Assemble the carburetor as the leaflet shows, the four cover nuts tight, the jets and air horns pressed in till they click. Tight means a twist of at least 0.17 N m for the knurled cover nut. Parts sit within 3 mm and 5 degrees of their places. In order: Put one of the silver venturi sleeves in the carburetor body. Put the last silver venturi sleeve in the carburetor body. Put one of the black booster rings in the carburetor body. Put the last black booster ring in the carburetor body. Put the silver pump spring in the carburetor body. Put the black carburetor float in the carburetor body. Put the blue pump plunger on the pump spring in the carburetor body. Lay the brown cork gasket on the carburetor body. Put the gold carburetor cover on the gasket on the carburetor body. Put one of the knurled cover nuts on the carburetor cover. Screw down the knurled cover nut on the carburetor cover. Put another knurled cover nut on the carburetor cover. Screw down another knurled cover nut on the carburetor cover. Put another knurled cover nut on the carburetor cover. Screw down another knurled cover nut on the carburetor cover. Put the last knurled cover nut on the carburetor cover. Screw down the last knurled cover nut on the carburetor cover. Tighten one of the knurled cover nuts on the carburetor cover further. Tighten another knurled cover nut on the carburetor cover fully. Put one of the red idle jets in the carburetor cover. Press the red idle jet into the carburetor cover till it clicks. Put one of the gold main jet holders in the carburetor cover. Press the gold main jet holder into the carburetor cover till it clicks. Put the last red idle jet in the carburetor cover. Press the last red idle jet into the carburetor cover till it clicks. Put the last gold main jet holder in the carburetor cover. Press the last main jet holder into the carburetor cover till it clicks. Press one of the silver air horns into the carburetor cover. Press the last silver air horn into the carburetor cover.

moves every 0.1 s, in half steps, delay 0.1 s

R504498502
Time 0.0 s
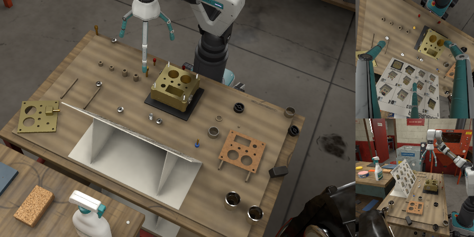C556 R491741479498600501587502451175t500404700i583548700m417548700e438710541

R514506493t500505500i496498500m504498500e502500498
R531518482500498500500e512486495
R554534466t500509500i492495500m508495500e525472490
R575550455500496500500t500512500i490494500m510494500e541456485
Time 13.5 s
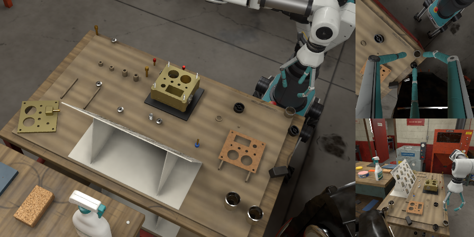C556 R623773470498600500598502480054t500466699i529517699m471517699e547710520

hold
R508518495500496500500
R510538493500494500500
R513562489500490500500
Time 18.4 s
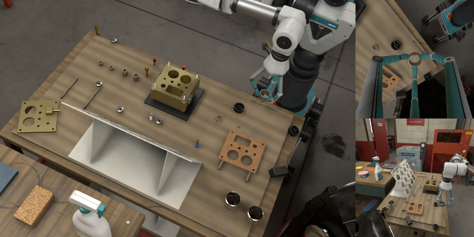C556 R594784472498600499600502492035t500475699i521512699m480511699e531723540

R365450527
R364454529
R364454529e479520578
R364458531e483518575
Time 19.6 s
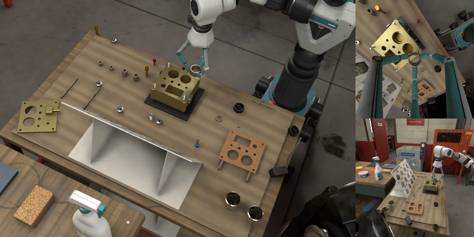C556 R532773484498600499600502492035t500475699i521512699m481511699e523731571

R480538505
R494526504
R500512502500498502500
hold
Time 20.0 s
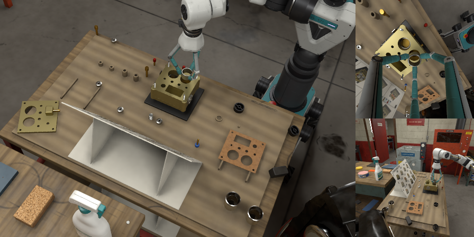C556 R528778485498600500600502492034t500475699i521511699m481511699e523733572

hold
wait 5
R502498502
R502502502i490492496m509493497
R502506502
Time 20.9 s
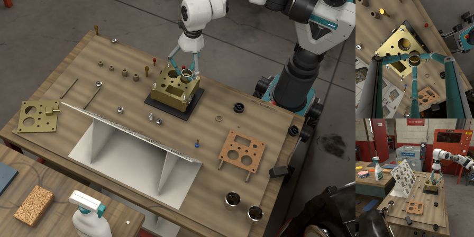C556 R528779485497600500600503493034t500475699i521511699m481511699e523733572

R502510502
R502510502
R502510502
R502510502
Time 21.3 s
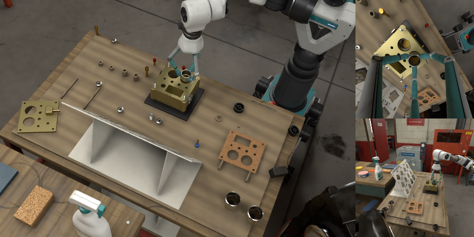C556 R528781485497600500600503493034t500475699i521511698m480511699e523734573

R502510502
R502510502
R502510502
R502510502
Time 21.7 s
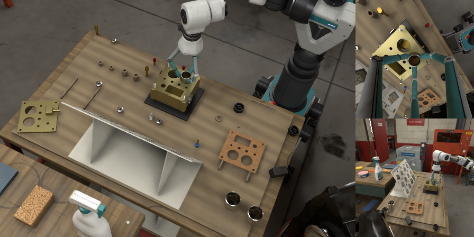C556 R528783485497600500600503493034t500475699i521511698m480511699e522735573

hold
hold
hold
hold
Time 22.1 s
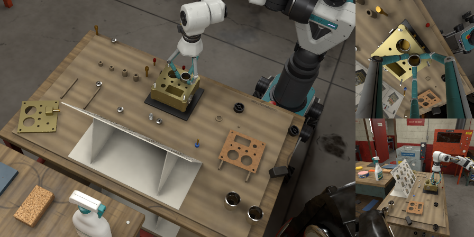C556 R527784485497600500600503493034t500475699i521511698m480511699e522736574

Rt500504499i495496499m505497499
Rt500499500i500500501m500500501
Ri501500500m499500500
R504492500t500499500i501500499m499501499
R506472500500502500500t500498500i502501499m499501499
